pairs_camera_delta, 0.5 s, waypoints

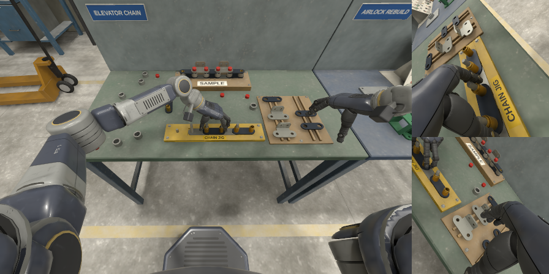R 368 -38 507, 0 58 82, -43 -74 52, 96, tips 15 -12 123, 21 106 124, 4 106 125, -13 107 122, -28 104 102. L 32 -37 691, 3 58 81, -100 5 -1, 90, tips 14 5 125, 24 -99 127, 6 -103 126, -10 -42 58, -22 -41 52. Base. Head 0 54. Camera 1433, 0 -58 -81

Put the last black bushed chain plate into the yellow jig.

R: position x=+0 y=+0 z=+0 | L: position x=+0 y=+0 z=+0 grip=+6 thumb thumb_x=+1 thumb_y=+5 thumb_z=-1 index index_x=+0 index_y=-5 index_z=-1 middle middle_x=+0 middle_y=-1 middle_z=-1 ring ring_x=+0 ring_y=+1 ring_z=+7 little little_x=+0 little_y=+2 little_z=+6 | base forward=+0 left=+0 turn_left=+0.0
